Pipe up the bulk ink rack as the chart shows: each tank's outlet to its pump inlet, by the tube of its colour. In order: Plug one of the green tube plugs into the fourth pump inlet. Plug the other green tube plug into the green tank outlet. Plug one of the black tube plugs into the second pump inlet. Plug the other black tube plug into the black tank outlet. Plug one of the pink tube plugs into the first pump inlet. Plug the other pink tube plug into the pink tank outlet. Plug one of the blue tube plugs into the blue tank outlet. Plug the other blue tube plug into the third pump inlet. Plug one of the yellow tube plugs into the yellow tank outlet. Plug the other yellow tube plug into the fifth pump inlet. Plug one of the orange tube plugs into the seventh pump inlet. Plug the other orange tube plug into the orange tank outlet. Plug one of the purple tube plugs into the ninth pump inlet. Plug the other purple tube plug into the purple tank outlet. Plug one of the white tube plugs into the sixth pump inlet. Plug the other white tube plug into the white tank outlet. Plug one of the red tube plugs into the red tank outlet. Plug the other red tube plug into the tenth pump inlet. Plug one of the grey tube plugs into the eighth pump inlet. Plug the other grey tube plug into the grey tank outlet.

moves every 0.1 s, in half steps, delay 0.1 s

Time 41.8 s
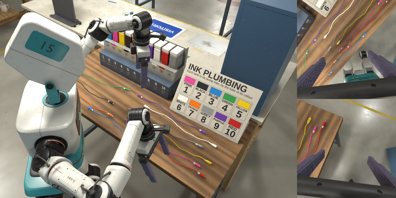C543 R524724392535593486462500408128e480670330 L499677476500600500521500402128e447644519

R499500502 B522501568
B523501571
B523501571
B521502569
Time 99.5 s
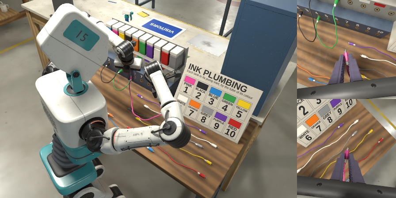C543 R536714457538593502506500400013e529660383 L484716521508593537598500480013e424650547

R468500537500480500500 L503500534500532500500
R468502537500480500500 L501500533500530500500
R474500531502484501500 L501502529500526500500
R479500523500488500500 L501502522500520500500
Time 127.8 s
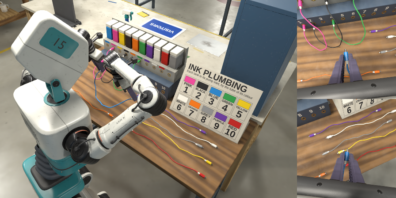C543 R491716481535593514537500407013e510652410 L442716537522593530580500440012e360666548

B500500514
B500500528
R499500502 B500500542
L496500502 B500500554
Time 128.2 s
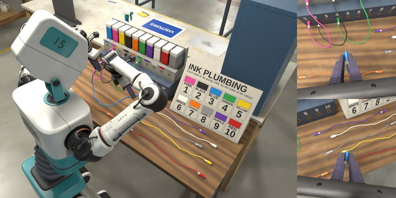C543 R488716487534593516542500409013e511652414 L435716539520593531583500445012e355666546

R499500502 B500500563
R499500501 B500500568
B500500570
B500500569
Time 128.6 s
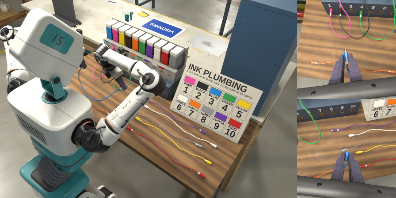C543 R474717503530593522559500419013e510652435 L411716543514593534593500462012e332667535

B500500565
B500500557
B500500546
B500500533
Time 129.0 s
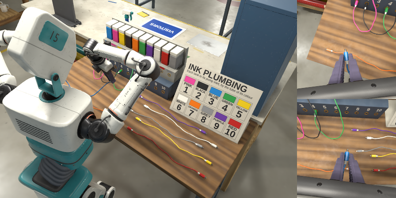C543 R458717515526593527573500432013e506652457 L388716543507593536598500481012e311667519

L502500499 B500500519
R502500499 L503500501 B503500506
B514500500
R503500501 B530500499
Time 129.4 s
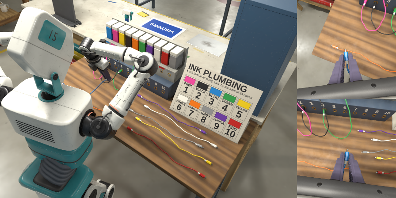C543 R453716518524593529577500436013e504652464 L383716543505593537599500486012e306667513

L503504505 B542500499
B545500500
B539500500
B526500500
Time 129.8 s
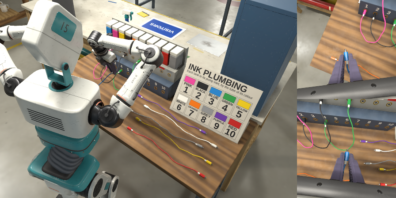C543 R460717536524593529577500436013e510652479 L390717561505593536599500486012e312667529

hold
hold
hold
hold
